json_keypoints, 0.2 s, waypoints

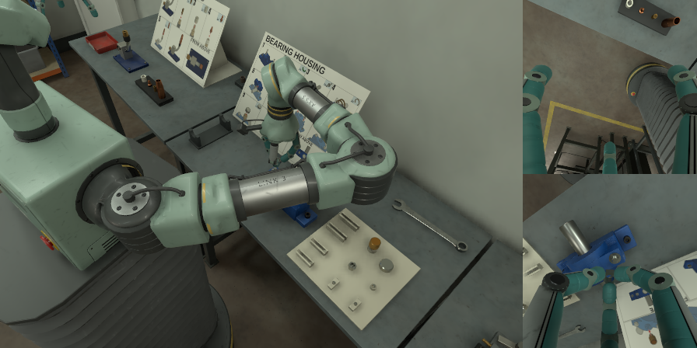R 436 -203 137, 0 -1 -100, 94 34 -1, 13, tips 0 -15 145, 13 7 145, -13 7 145. L 379 555 324, 0 0 -100, 65 -76 0, 142, tips 0 82 147, 71 -41 147, -71 -41 147. Base. Camera -93 -565 792, 52 41 -75, 62 -78 0
{"right": {"points": [435.9, -202.4, 256.6, 419.9, -208.9, 136.6, 451.3, -197.7, 136.5], "thumb": [0.0, -15.2, 145.4], "index": [12.7, 7.3, 145.0], "middle": [-12.6, 6.7, 145.2]}, "left": {"points": [378.8, 555.7, 444.0, 431.3, 493.8, 324.2, 326.0, 617.0, 323.9], "thumb": [0.0, 82.0, 146.6], "index": [71.1, -41.0, 146.5], "middle": [-71.1, -41.0, 146.5]}, "base": [0.0, 0.0, 0.000]}

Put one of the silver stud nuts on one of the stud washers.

{"right": {"points": [439.0, -189.6, 238.5, 430.0, -194.5, 118.5, 448.0, -185.9, 118.5], "thumb": [0.0, -12.5, 144.3], "index": [9.1, 5.3, 143.2], "middle": [-9.3, 4.9, 143.0]}, "left": {"points": [378.9, 555.6, 444.1, 431.4, 493.6, 324.2, 326.0, 616.9, 324.0]}, "base": [-0.1, 0.0, 0.000]}
